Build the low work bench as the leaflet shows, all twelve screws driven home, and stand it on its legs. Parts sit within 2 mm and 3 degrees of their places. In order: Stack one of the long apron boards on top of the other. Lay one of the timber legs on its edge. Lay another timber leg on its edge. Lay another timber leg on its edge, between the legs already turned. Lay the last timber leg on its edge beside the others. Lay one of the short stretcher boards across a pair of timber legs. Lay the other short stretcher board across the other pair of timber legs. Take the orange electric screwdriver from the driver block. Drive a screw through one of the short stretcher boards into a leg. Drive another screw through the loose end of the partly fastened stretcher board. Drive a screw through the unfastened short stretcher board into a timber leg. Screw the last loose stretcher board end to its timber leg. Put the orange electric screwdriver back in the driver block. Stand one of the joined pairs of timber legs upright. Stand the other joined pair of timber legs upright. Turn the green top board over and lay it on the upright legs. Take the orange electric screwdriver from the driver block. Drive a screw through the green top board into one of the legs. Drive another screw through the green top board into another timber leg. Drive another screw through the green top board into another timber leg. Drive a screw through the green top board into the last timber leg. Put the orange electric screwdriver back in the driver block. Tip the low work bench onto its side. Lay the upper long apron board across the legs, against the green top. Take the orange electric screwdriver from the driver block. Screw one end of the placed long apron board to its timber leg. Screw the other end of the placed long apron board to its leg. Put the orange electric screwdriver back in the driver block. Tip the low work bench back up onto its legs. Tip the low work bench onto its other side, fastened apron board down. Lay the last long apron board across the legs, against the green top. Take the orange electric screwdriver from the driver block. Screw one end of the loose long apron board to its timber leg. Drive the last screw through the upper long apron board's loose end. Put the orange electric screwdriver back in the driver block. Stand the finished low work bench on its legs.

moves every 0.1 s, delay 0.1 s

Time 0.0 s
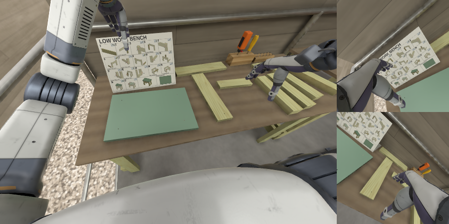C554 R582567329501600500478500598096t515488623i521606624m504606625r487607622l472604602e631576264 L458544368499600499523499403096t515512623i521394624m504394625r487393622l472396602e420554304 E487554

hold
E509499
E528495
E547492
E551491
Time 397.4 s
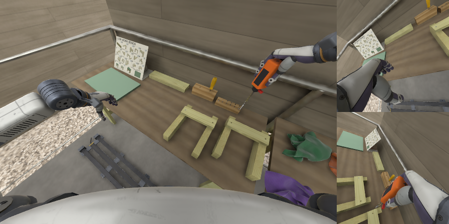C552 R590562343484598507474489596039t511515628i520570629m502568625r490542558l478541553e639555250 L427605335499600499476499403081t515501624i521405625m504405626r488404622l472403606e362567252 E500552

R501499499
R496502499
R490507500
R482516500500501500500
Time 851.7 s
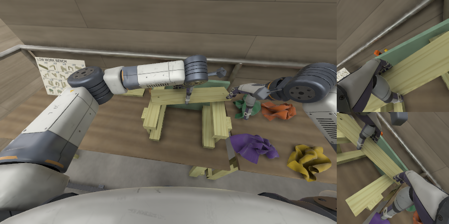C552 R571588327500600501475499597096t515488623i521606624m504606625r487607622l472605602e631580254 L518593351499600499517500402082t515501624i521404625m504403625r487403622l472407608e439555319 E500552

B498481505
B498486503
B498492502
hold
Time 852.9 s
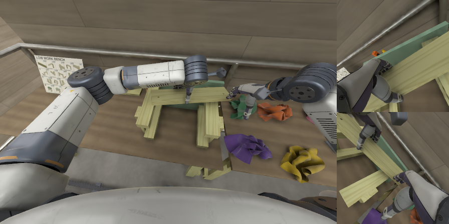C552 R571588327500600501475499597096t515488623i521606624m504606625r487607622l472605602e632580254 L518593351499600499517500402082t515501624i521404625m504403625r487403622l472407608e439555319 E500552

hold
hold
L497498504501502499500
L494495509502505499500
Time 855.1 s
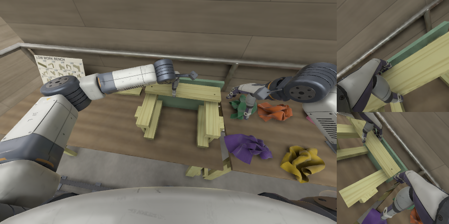C552 R571587327500600501475499597096t515488623i521606624m504606625r487607622l472605602e632580254 L508598368509599511485513402082t514501624i521404625m504403625r487403622l472407608e419560315 E500552

L498505499
L499506499498500499500
L499506498
L499504499499499499500
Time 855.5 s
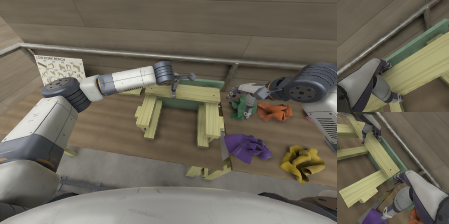C552 R571587327500600501475499597096t515488623i521606624m504606625r487607622l472605602e632580254 L508601368510599509485511402082t515501624i521404625m504403625r487403622l472407608e418562315 E500552

hold
hold
L500499499
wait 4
L499500500
L499502500
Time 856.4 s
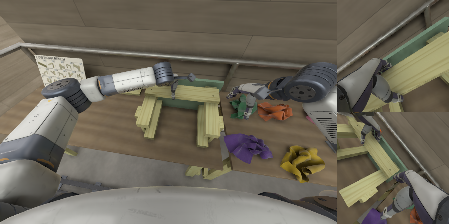C552 R571587327500600501475499597096t515488623i521606624m504606625r487607622l472605602e632580254 L508602368510599509486510402082t515501624i521404625m504403625r487403622l472407608e418562315 E500552

L499503500
L500503500
hold
hold
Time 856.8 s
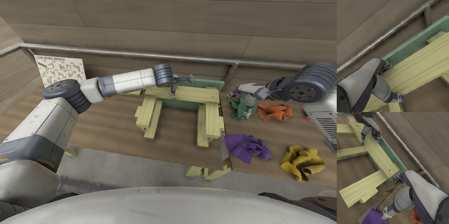C552 R571587327500600501475499597096t515488623i521606624m504606625r487607622l472605602e632580254 L507603368510599509486511402082t515501624i521404625m504403625r487403622l472407608e418563314 E500552

hold
L500502500499501500500t503457495i500525500m501513499r500506501
Lt501485501i500508501m500504500r500502500
Lt500501500i500499500m500499500r500499500l500499500
Lt499503500i500497500m500497500r500497500l500497499
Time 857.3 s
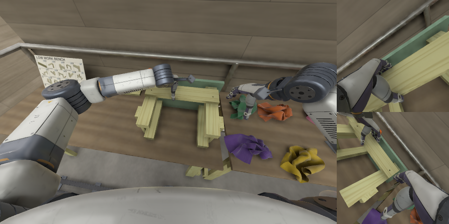C552 R571587327500600501475499597096t515488623i521606624m504606625r487607622l472605602e632580255 L507603368510599509485511402083t515501624i521404625m504403625r487403622l472407608e418563314 E500552

Lt499504500i500498501m500495500r500496500l500496498
Lt500509498i500493499m500491500r500493500l500493497
Lm500494500r501493500l500490495
Lt501505499l500493496
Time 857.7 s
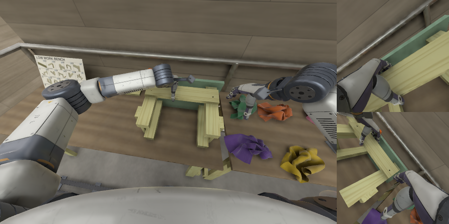C552 R571587327500600501475499597096t515488623i521606624m504606625r487607622l472605602e632580254 L507604368510599509485510402095t515507624i521398625m504396625r487397622l472402605e418563314 E500552

Ll500497498
hold
hold
Ll499498499
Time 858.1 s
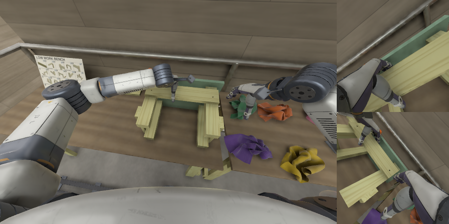C552 R571587327500600501475499597096t515488623i521606624m504606625r487607622l472605602e632580254 L507604368510599508485510402096t515513623i521394624m504394625r488393622l473398603e418563314 E500552

hold
hold
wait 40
L500499500
L500493500
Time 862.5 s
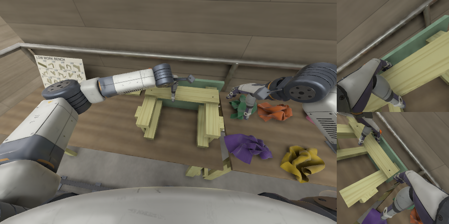C552 R571587327500600501475499597096t515488623i521606624m504606625r487607622l472605602e632580254 L507604368510599508485510402096t515513623i521394624m504394625r488393622l472396602e418563314 E500552

L500487498
L500481494
L501480487500500501500
L504485472501499502500e502489502
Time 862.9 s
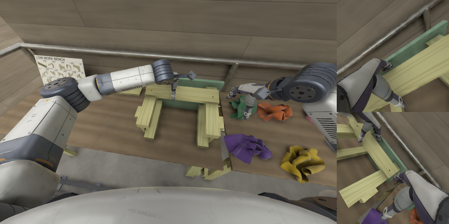C552 R571587327500600501475499597096t515488623i521606624m504606625r487607622l472605602e632580254 L507598366510599509485510402096t515513623i521394624m504394625r488393622l472396602e417561315 E500552

L508493456501499504500e506491503
L512501447501500505500e512496504
L514505446501500505500e518500505
L513511453501500504500
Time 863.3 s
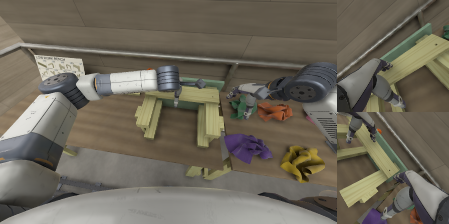C552 R571587327500600501475499597096t515488623i521606624m504606625r487607622l472605602e632580255 L511595349505599510485511402096t515513623i521394624m504394625r488393622l472396602e419558316 E500552

L511516464500500504500
L506520481
L503522495
L501517507
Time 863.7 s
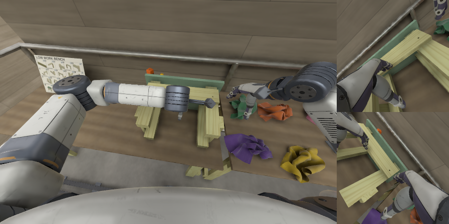C552 R571587327500600501475499597096t515488623i521606624m504606625r487607622l472605602e632580255 L514602337501599511485511402096t515513623i521394624m504394625r488393622l472396602e426561317 E500552

L502509512500500500500
L503502514
L503500516
L503499517m500498500e501494501
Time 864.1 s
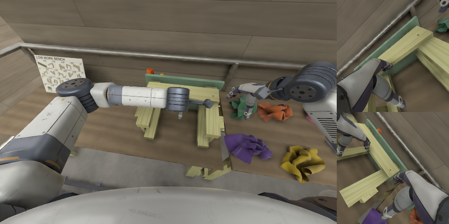C552 R571587327500600501475499597096t515488623i521606624m504606625r487607622l472605602e632580255 L515605341501599511485511402096t515513623i521394624m504396625r488393622l472396602e426563317 E500552

L502500516m500497500
L502500513
L502500509m500496500
L501500507
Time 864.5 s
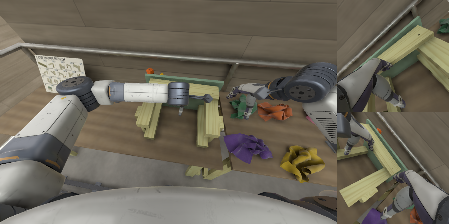C552 R571587327500600501475499597096t515488623i521606624m504606625r487607622l472605602e632580255 L516605347501599511485511402096t515513623i521394624m504396626r488393622l472396602e427562317 E500552

Lm500496499
L500500503
hold
hold
Lm499495499
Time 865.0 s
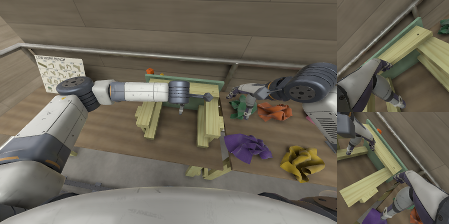C552 R571587327500600501475499597096t515488623i521606624m504606625r487607622l472605602e632580255 L516605348501599511485511402096t515513623i521394624m504395626r488393622l472396602e427562317 E500552

hold
Lm499494499
hold
hold
Lm500494498
hold
Lm500493498
hold
hold
Lm500492499
hold
hold
hold
hold
hold
Lm500492498
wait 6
L500500503
Lm501492497
hold
L500500503
Lm500490498
hold
hold
hold
hold
Lm500490498
hold
hold
Lm500489498
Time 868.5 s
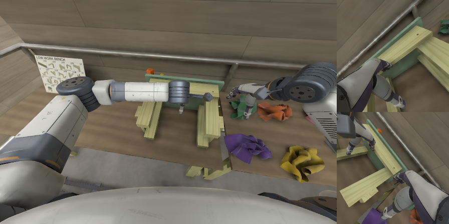C552 R571587327500600501475499597096t515488623i521606624m504606625r487607622l472605602e632580255 L516605348501599511485511402096t515513623i521394624m504394626r488393622l472396602e427562317 E500552

hold
hold
hold
hold
Lm500490497
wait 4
L500500504m501489496
L501500504
L501500504
L501500504
hold
Lm501487497
hold
Lm501486497
hold
hold
Lm501486497
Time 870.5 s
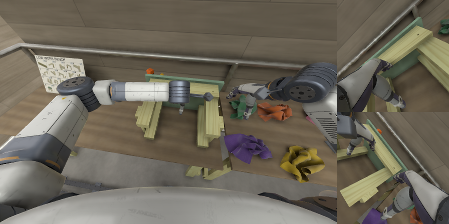C552 R571587327500600501475499597096t515488623i521606624m504606625r487607622l472605602e632580255 L516605349501599511485511402096t515513623i521394624m504395625r488393622l472396602e428562318 E500552

hold
L500500503m501485497
L500499501
L500494500
L500485498m500487496
L500474497m500489496
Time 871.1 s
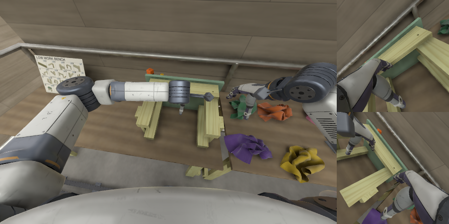C552 R571587327500600501475499597096t515488623i521606624m504606625r487607622l472605602e632580255 L516604347501599511485511402096t515513623i521394624m505391626r488393622l472396602e427562317 E500552

L499464495m500492497
L499463494m500507501e501480502
L498469496m500512503e500479502
Re500501500 L499479498e500486501
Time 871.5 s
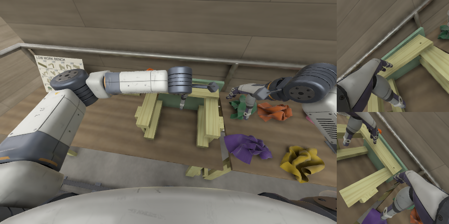C552 R571588327500600501475499597096t515488623i521606624m504606625r487607622l472605602e632580254 L516591346501599511485511402096t515513623i521394624m504386623r488393622l472396602e427556318 E500552

Lm500505501
hold
hold
hold
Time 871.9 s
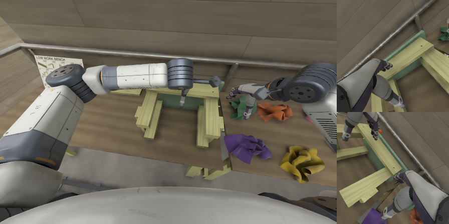C552 R571588327500600501475499597096t515488623i521606624m504606625r487607622l472605602e632580254 L516587345501599511485511402096t515512623i521394624m505393625r488393622l472396602e427553318 E500552

hold
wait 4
R500501508501501501500t500506501i500490501m500493500r500493500l500495503
R500503519502503503500t500511501i500484501m500488500r500488500l501491505
R503505534504505505500t500515501i500486501m500488500r500489500l501491504 L500501501
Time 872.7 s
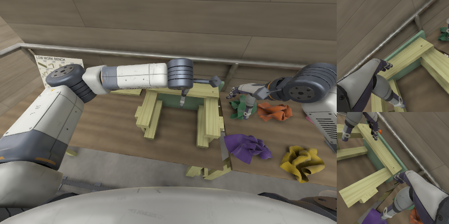C552 R571588327500600501475499597096t515488623i521606624m504606625r487607622l472604602e632580255 L516587345501599511485511402096t515512623i521394624m505393625r488393622l472396602e427553318 E500552

R505507546506506507500t500513500i500488500m500488500r500489500l500491504
R505507553507507508500t500512500i500488500m500488500r500489500l500493503
R503508552506507508500t500513500i500489500m500488500r500489500l500483502 L500500500
R502514542505506506500t500512500i501488500m500488500r500489500l500487501
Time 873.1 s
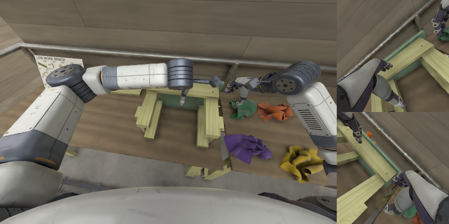C552 R572590345491599508483490598064t515507624i520584625m504588625r488589622l472592608e626587261 L516587345501599511485511402096t515512623i521394624m505393625r488393622l472396602e427553318 E500552

R503522529504504504500t500511500i501488500m500488500r500488500l500491499
R502527515t500509500i500487500m500488500r500488500l500491499
R502527506t500509500i500494500m500488500r500488500l500489500
R500521502501501500500t500510500i500495500m500495500l500493500
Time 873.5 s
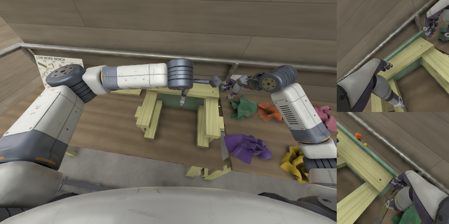C552 R573598358485598513490485598034t515521624i521568626m504572625r488574622l473575609e622593265 L516587345501599511485511402096t515512623i521394624m505393625r488393622l472396602e427553318 E500552

R500513501t500503500i500497500m500495500r500494500l500495500
R499506501t500504500m500497500r500496500l500497500
Rt500504499i500496499m500498499
Rt501517495i499491497m500495498
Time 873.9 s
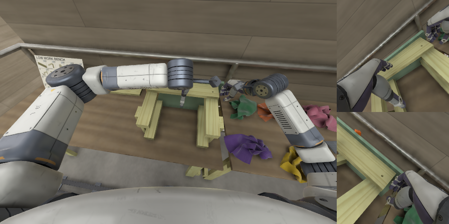C552 R573604359485598514491484598021t515528625i521563626m504565625r488565622l473567609e621595263 L516587345501599511485511402096t515512623i521394624m505393625r488393622l472396602e427553318 E500552

Rt500501500i500501500m500499500
hold
Rm500502501
hold
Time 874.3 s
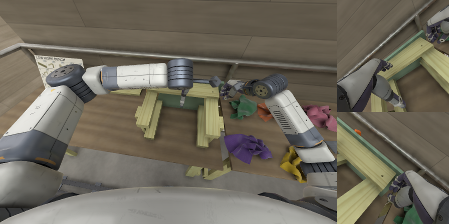C552 R573604359486598514491484598010t516536623i521560625m504562625r488563622l473566609e621595263 L516587345501599511485511402096t515512623i521394624m505393625r488393622l472396602e427553318 E500552

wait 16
R499500501
R498499502
R496499502
R495499502
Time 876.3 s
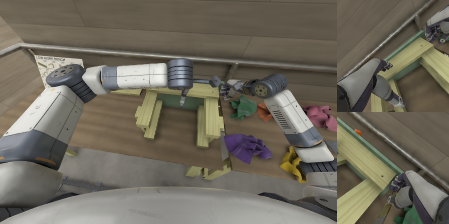C552 R572604360486598514491484598017t515531624i521563625m504563625r488563622l473566609e620595263 L516587345501599511485511402096t515512623i521394624m505393625r488393622l472396602e427553318 E500552

R496499502
R497499502
R498499501
hold
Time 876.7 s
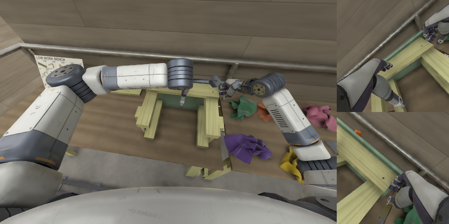C552 R571603360486598514491484598017t515531624i521563625m504563625r488563622l473566609e620596265 L516587345501599511485511402096t515512623i521394624m505393625r488393622l472396602e427553318 E500552

hold
hold
hold
hold
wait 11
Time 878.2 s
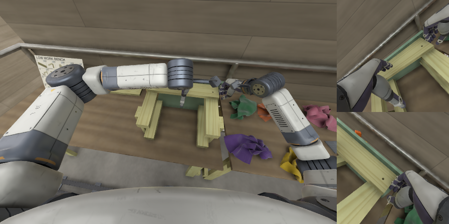C552 R571603360486598514491484598017t515531624i521563625m504563625r488563622l473566609e619596265 L516587345501599511485511402096t515512623i521394624m505393625r488393622l472396602e427553318 E500552

hold
hold
hold
hold
hold
R499500501
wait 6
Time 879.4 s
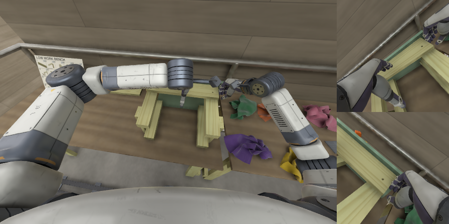C552 R570603361486598514491484598017t515531624i521563625m504563625r488563622l473566609e619596265 L516587345501599511485511402096t515512623i521394624m505393625r488393622l472396602e427553318 E500552

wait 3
R502500500
R503498500
R504493499
R504487498
R502479497
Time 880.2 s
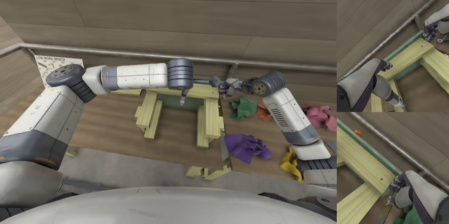C552 R571603361486598514491484598017t515531624i521563625m504563625r488563622l473566609e620595265 L516587345501599511485511402096t515512623i521394624m505393625r488393622l472396602e427553318 E500552

R500473497
R499467496
R500465496
R500470497
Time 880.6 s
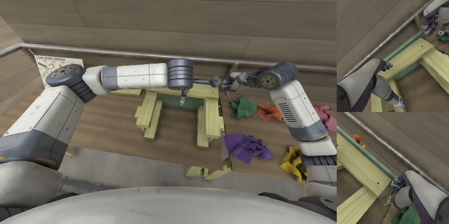C552 R572592359486598515491484598017t515531624i521563625m504563625r488563622l473565609e621591268 L516587345501599511485511402096t515512623i521394624m505393625r488393622l472396602e427553318 E500552

R499478498
R499488499
hold
hold
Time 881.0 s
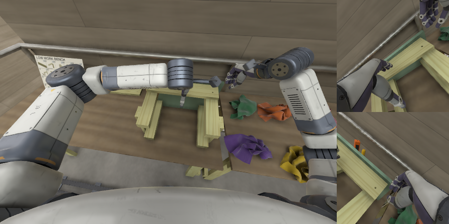C552 R572583358486598515491484598017t515531624i521563625m504563625r488563622l473565609e621587272 L516587345501599511485511402096t515512623i521394624m505393625r488393622l472396602e427553318 E500552

hold
L500510499
L501521499
L502531499
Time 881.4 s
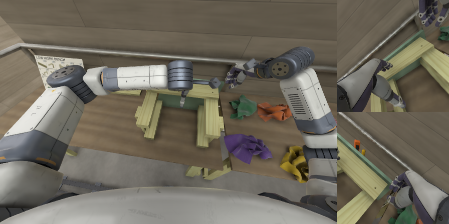C552 R572582358486598514491484598017t515531624i521563625m504563625r488563622l473565609e621587272 L516590345501599511485511402096t515512623i521394624m505393625r488393622l472396602e427553318 E500552

L502534500
L501532501
L500526503e499512498
L500517505e499505499
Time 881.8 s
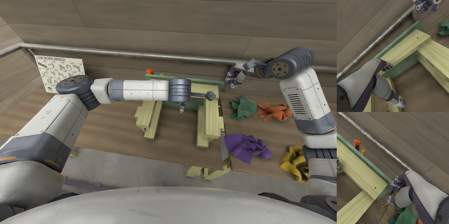C552 R572582358486598514491484598017t515531624i521563625m504563625r488563622l473565609e621587272 L516602345500599511485511402096t515512623i521394624m505393625r488393622l472396602e428561317 E500552

L501509506
L501503506
L502500505
L501500505500499500500m500498500
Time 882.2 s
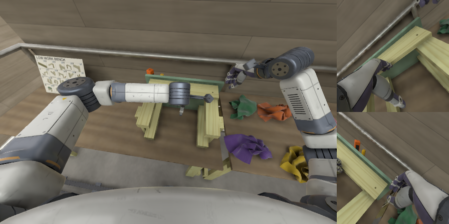C552 R572582358486598515491484598017t515531624i521563625m504563625r488563622l473565609e621587272 L517606347501599511485511402096t515512623i521394624m504395625r488393622l472396602e428562317 E500552

L501501504
Lm499497500
Lm499496500
L500501502m499495500
hold
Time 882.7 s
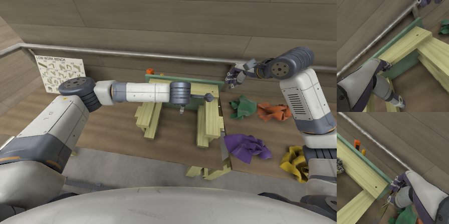C552 R572582358486598515491484598017t515531624i521563625m504563625r488563622l473565609e621587272 L517605348501599512486512402096t516512623i521394624m504396626r487393621l472396602e428563317 E500552

Lm499494499
Lr499499499
hold
Lm500493498
Lr500499500
Lm500492498
Lm500492498
hold
Lm500492498
hold
Lm500491498
hold
hold
Lm500490497
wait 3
Lm500490498
hold
Lm500489498
hold
L500500504
L500499505
hold
Lm500489497
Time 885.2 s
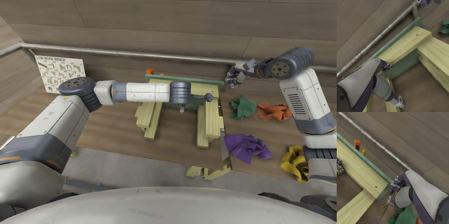C552 R572582358486598515491484598017t515531624i521563625m504563625r488563622l473565609e621587272 L517605348500599511486511402096t516512623i521394624m504395626r487393621l472396602e428563318 E500552

Lm500488497
Lr500501500
Lm500487496
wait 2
Lr500499500
Lm500486496
hold
L499499502
L499498500m500485496
L499491499
L500482498
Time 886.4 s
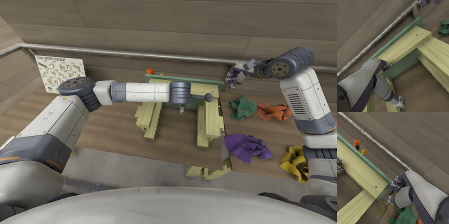C552 R572582358486598515491484598017t515531624i521563625m504563625r488563622l473565609e621587272 L517605347500599511486511402096t516512623i521394624m504391625r487393621l472396602e428563317 E500552

L500471497m500491497
L499464495m500499500
L499465494m500510503e500480502
L500471495m500511503e500481502
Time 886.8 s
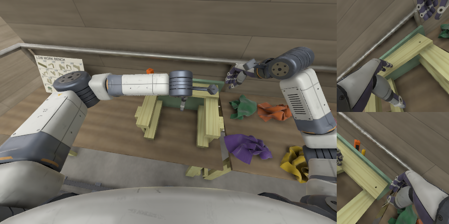C552 R572583358486598514491484598017t515531624i521563625m504563625r488563622l473565609e621587272 L516593346501599511486511402096t515513623i521394624m504383623r487393621l472396602e428558318 E500552

L500483497m500508502
hold
L500499500
hold
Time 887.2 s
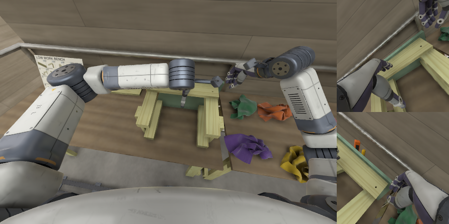C552 R572582358486598514491484598017t515531624i521563625m504563625r488563622l473565609e621587272 L516587345501599511486511402096t515512623i521394624m504393625r487393621l472396602e428552318 E500552

hold
hold
hold
hold
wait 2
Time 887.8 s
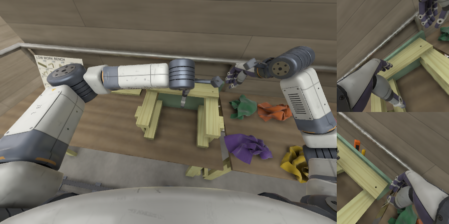C552 R572582358486598514491484598017t515531624i521563625m504563625r488563622l473565609e621587272 L516587345501599511486511402096t515512623i521394624m504393625r487393621l472396602e428552318 E500552

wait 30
R500498500 L500498500
R500492500e499493500 L500492500e500493500
R500484500e499484499 L500484500e500484500
R500476500e500476499 L500476500e500477500
R500472499e500474501 L500472499e500474500
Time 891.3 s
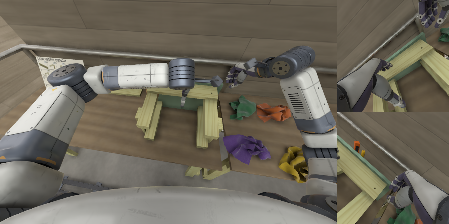C552 R572582358486598514491484598017t515531624i521563625m504563625r488563622l473565609e621588272 L516587345501599511486511402096t515512623i521394624m504393625r487393621l472396602e428553318 E500552

R500471499e500474502 L500470500e500473500
R500474500e500475501 L500474500e500475500
R500475501e500475501 L500476500e500476500
R500477500e500476500 L500477500e500476500
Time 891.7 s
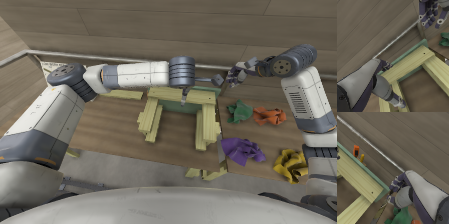C552 R572581358486598514491484598017t515531624i521563625m504563625r488563622l473565609e621587273 L516585345501599511486511402096t515512623i521394624m504393625r487393621l472396602e428552318 E500552

R500480500e500478498 L500480500e499478500
R500488500e501484496 L500488500e499484500
R500495500
hold
